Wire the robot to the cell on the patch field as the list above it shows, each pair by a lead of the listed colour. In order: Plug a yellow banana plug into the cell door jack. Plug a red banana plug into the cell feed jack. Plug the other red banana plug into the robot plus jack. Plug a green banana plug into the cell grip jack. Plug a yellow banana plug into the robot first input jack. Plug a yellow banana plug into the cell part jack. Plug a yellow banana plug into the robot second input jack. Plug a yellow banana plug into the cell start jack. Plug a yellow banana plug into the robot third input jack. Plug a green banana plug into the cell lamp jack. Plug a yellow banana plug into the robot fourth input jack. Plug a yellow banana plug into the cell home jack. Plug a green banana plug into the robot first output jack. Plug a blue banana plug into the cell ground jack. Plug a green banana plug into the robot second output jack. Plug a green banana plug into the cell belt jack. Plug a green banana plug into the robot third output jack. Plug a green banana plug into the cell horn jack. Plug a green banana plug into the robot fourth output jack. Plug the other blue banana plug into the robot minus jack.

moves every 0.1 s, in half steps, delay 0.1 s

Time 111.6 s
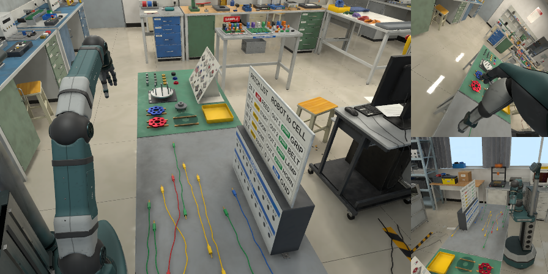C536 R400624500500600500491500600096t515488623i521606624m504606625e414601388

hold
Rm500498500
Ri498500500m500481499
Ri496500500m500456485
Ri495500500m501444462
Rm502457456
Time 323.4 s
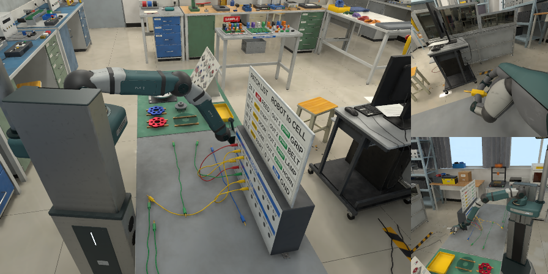C536 R561715535526564572592506461002t517535606i519558608m506545562e474609486

R500480502506504501500
R500492502
hold
hold
R498476498511508506500
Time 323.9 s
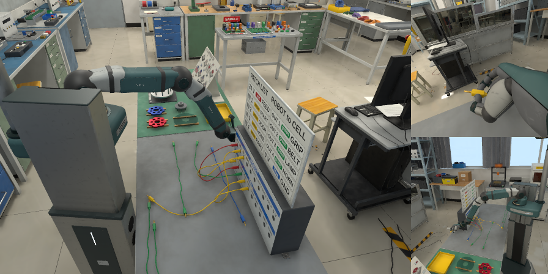C536 R561712536527562573591508460002t517535606i519558608m506545562e475607486

R496450497525518512500
R496428497534524515500i501494496
R496426499538526516500t501506497i501493496
R498420502540528516500t501505498i501494497
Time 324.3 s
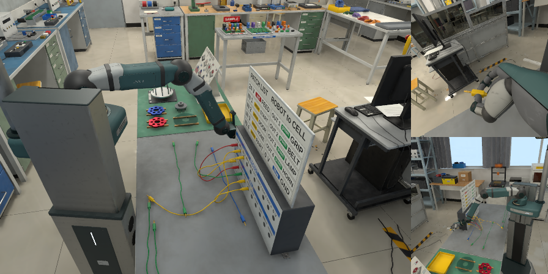C536 R560701535532551580585523452002t517535606i519558608m506545562e475595487

R497418504542526518500t501506497i501493496
R496408501542526516500t501508496i502492495
R494400499540526516500t501509496i502491495
R492388501540524514500t501508496i502492495
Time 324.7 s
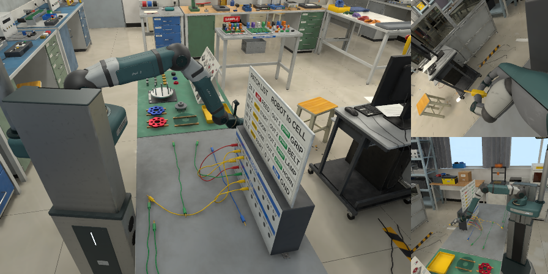C536 R560683535543531585571547447002t518535606i519558608m506545562e472579486

R492378503539520512500t501509496i501491495
R489372506533516507500t501510495i501490494
R489372508530512504500t501511495i501489494
R490372511526510502500
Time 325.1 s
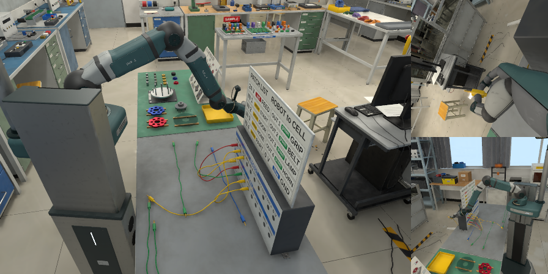C536 R558658536553513584560565452002t518535606i518558608m506545562e465560485

R493372509524508500500
R491374505522508499500
R488378502522508499500t501507496i502492495
R488378502522506499500t501506497i502493496
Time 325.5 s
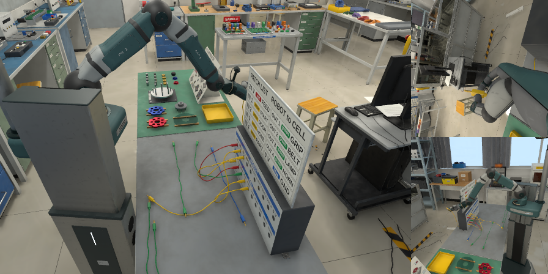C536 R557631537559499581556572460002t517535606i518558608m506545562e455545481

R486376500522506499500t500505498i501494497
R471384492520506501500
R449398478518504501500
R424430467512502500500t501505497
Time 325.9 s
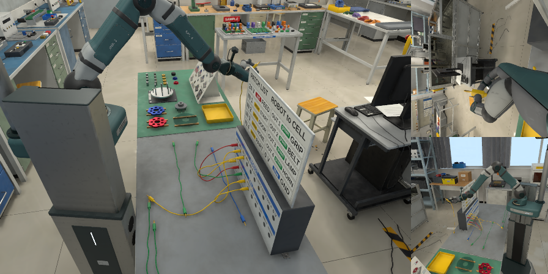C536 R552607535562487577555578469002t517535606i518558608m506545562e443532475

R409464458t501506497i501493496
R402488451502500500500t501508496i502492495
R401498447t501509496i502491495
R403500447t501510495i502490494
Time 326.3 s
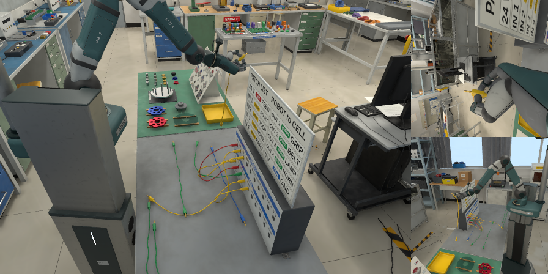C536 R534599526563484576554579472002t517535606i519558608m506545562e428522467

R410500452t501511494i502489493
R431500464
R453500473500500500500
R476502486t501511495
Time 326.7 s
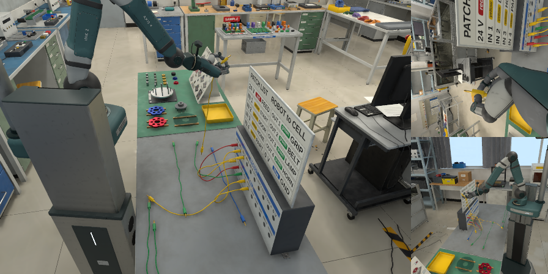C536 R518599517563484576554579472002t517535606i519558608m506545562e418518462

Rt501509496i501490495
Rt500506497i500493496
R500500500t500504498i500495497
Ri501494497
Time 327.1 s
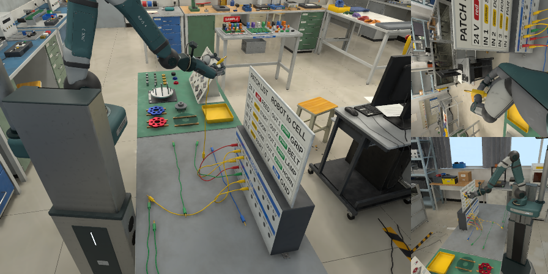C536 R516599516563484576554579472002t517535606i518558608m506545562e417518461

Rt501505498 B499500498
B497500491
B494500482
B490500473
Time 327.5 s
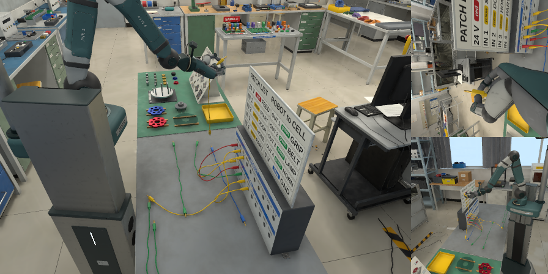C536 R517599513565484575554579471002t517534606i518558608m506545562e417518460

B487500464
R501500496 B484501456
B482501447
B479501441
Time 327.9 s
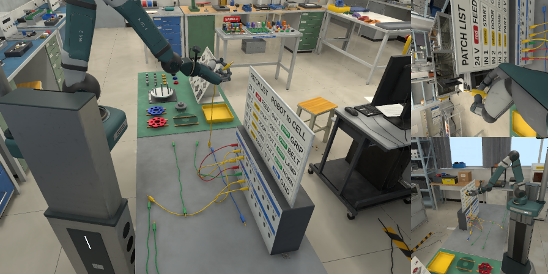C536 R524599494572484567550579465002t517534606i518557608m506545562e419518451

B476501434
R500498498500500500500 B474502428
B472502422
B471502420
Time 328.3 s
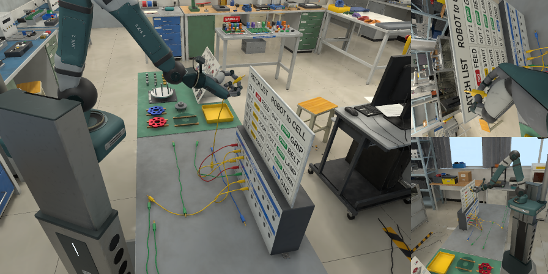C536 R531599458584484552542579456002t517534606i518557608m506545562e420518436

R500500500 B470502418
B470503413
B469503413
B469503413
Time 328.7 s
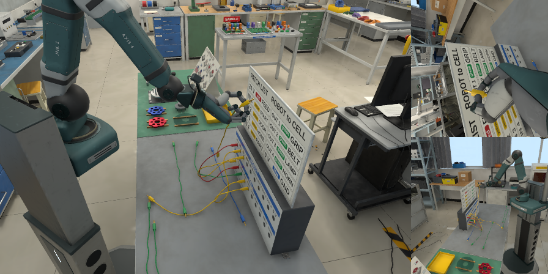C536 R530599413594484530531579447002t517534606i518557608m506545562e417518418

B469503415
B469503416
B470502419
B472502422
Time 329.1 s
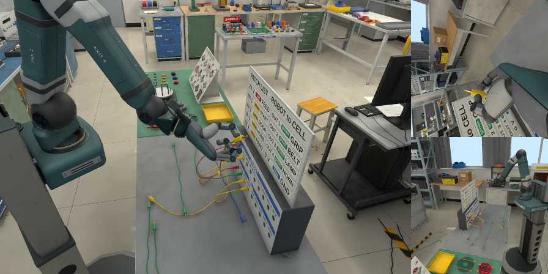C536 R518599369598484507517579441002t517534606i518557608m506545562e410518401

B474502426
B475502431
B478502438
B480502445
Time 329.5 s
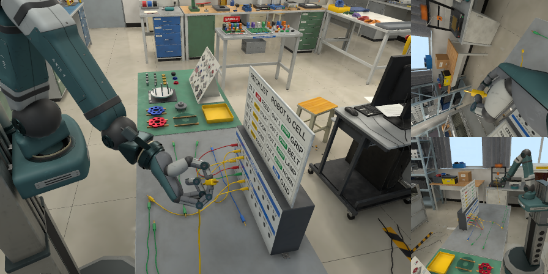C536 R500599335598484486505579439002t517534606i518557608m506545562e401518389

B483501453
R502500502 B486501461
B489501468
B492501476
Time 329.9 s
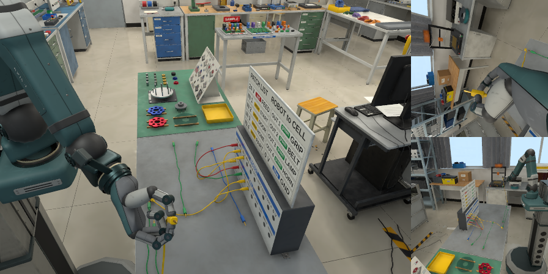C536 R485599316595484474497579439002t517534606i518557608m506545562e394518383

B496501487
R502500502
hold
hold
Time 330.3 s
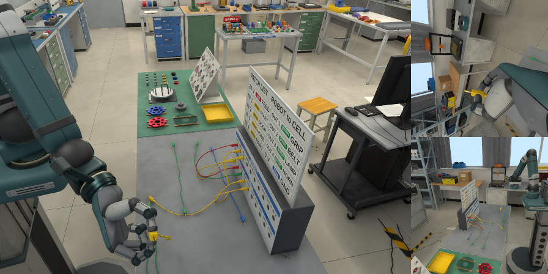C536 R482599312594484471495579439002t517534606i518557608m506545562e393518382

hold
B500500500
hold
R505490509500498500500
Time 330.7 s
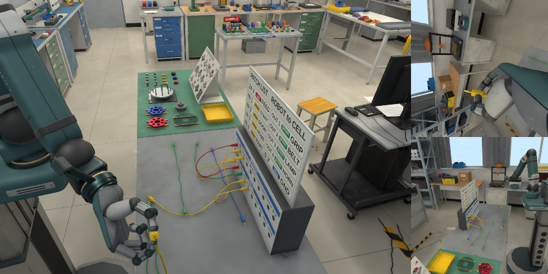C536 R482599312594484471495579439002t517534606i518557608m506545562e393518382

R513474522502494500500
R518468553506490501500
R519476588510484503500
R520488612512480504500
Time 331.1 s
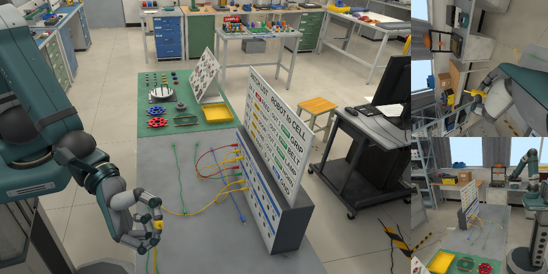C536 R484595319596485475498581441002t517534606i518557608m506545562e387516388

R525492619511476506500t500506497i501494496
R531498620511474506500t501507497i502493496
R537502623509472505500t501508496i502492495
R538506627509472505500t501509495i502491494
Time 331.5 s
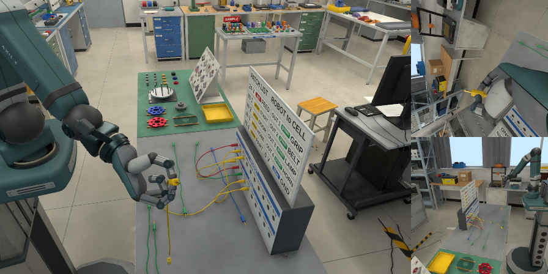C536 R489594342599490490503585448002t517534606i519557608m506545562e380515394

R534506626509472505500t501510495i501490494
R528502625509472507500t501511495
R524498625507472507500i502489494
R518498626507472507500
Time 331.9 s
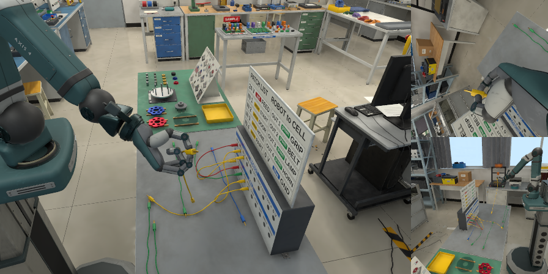C536 R495595367600494507509589454002t516534606i518557608m506545562e377515396

R511500631507470507500
R503502632505470507500
R497502633505470507500
R491504632505470507500
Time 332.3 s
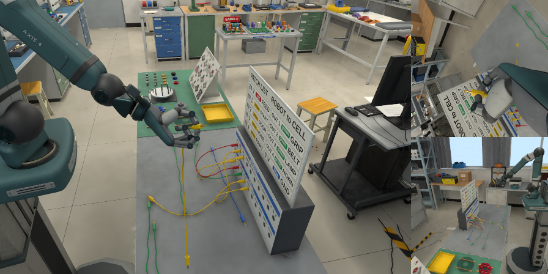C536 R497595392597498526513591460002t516534606i518557608m506545562e374515396

R481504631505470507500
R473504629505470509500
R467502629503470508500
R463502628503470508500
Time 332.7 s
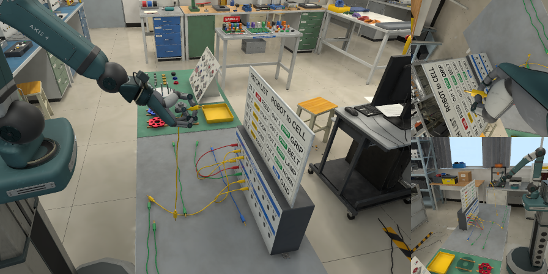C536 R492596417590502544515593466002t516534606i518557608m506545562e371515395

R456502623503470508500
R446502617503470508500
R437500614503470508500
R431496613501470508500
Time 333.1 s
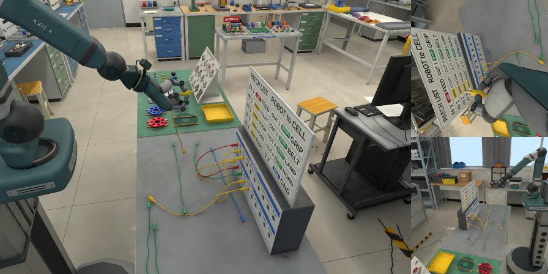C536 R483596440580506560516594470002t516534606i518557608m506545562e369515393

R427496613501470510500
R425496610501470510500
R423498608501470510500
R428506605499470508500
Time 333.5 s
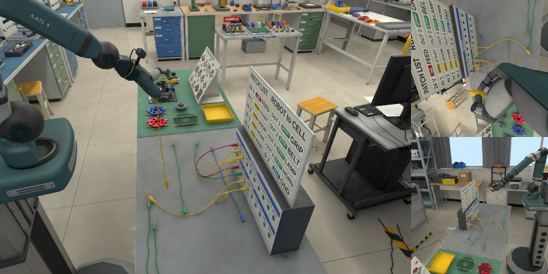C536 R469596462566510575515595474002t516534606i518557608m506545562e368515389

R435518600499472506500
R450536590500474500500
R469552576503478494500
R492566553503486490500
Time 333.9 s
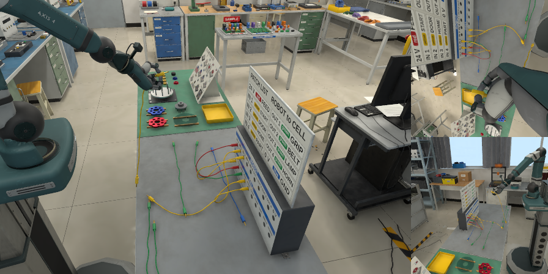C536 R458601480551512585518595476002t516534606i518557608m506545562e375515395

R512574526504494488500
R532568491503504490500
R549550453501514494500
R563532426500522498500t502509495i502491494
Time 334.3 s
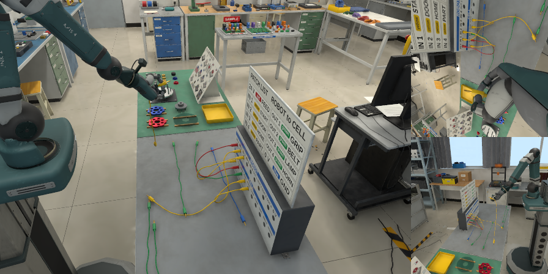C536 R461614483550506586524595479002t516535606i518557608m506545562e387516406

R569522413500526498500t502510495i502490494
R572520411500528500500t502511494
R572522411498526500500i502490494
R571536413494522497500
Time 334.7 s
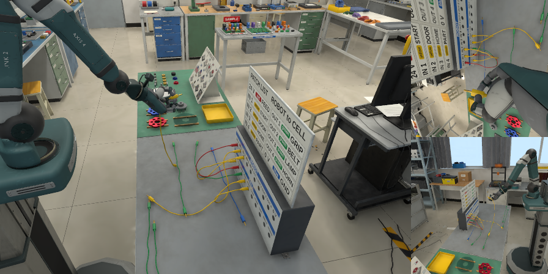C536 R475619466564506576521594475002t517534606i519557608m506545562e393517407

R567558415489518494500
R564584421483512493500
R559604430479504493500
R556614437475500494500
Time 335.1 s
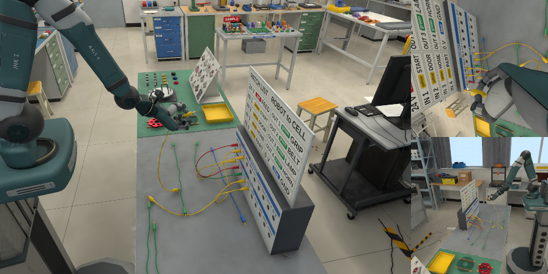C536 R488632451572510569522591465002t517535606i521557608m506545562e411524412

R551616441474498496500
R555614454474494500500
R564610475473490508500
R575608501473488516500
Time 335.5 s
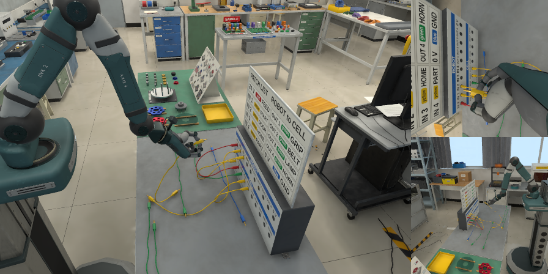C536 R498655442569521569525583450002t517535606i521557608m506545562e433539415

R578606522477486521500
R579598530479486521500
R579580530483488518500
R579562526490492513500
